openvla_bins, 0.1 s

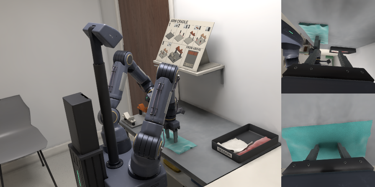R 179 259 1792, 11 93 35, 56 24 -79, 61. L 138 91 1923, 48 75 -45, 85 -27 46, 66. Base. Camera 913, -11 -93 -35

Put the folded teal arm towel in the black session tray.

128 130 129 128 128 128 141 128 128 128 128 128 128 154 128 128 128
